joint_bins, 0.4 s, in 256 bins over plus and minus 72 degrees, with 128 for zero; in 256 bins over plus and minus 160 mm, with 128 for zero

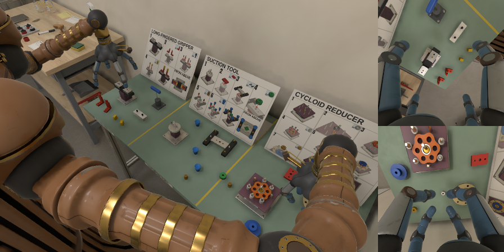R joints 66 94 -112 89 95 -68 62, 673 -536 125, 0 1 -100, 75 -67 -1, 46, tips 0 -32 179, 32 0 179, 0 33 179, -33 0 179. L joints -89 -61 99 133 73 -115 126, 449 446 214, 0 0 -100, 0 -100 0, 195, tips 0 110 179, 110 0 179, 0 -110 179, -110 0 179. Torso joints 427. Base. Camera 184 -621 900, 37 57 -73, 81 -59 -6

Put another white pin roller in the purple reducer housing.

127 123 126 119 127 130 129 60 128 128 128 128 128 128 128 128 128 128 128 128 128 128 128 128 128 128 128 255 128 128 128 128 128 128 128 128 128 128 128 128 129 128 128 128
